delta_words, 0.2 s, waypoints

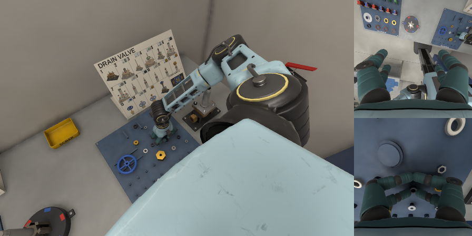R -60 728 345, 0 100 0, 76 0 65, 0, tips 19 -6 108, 19 7 109, -19 12 109, -19 -11 109. L -417 86 -50, 0 100 0, 61 0 79, 100, tips 19 58 131, 19 -58 131, -19 -58 131, -19 58 131. Base. Head -52 58. Camera 727, 0 85 53, 100 0 0

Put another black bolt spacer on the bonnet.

R up 4 tipaway 0 open 1t500501499i500498499m500496498r500504498 L right 0 close 1t500500500i500500500m500500500r500500500 B500500500
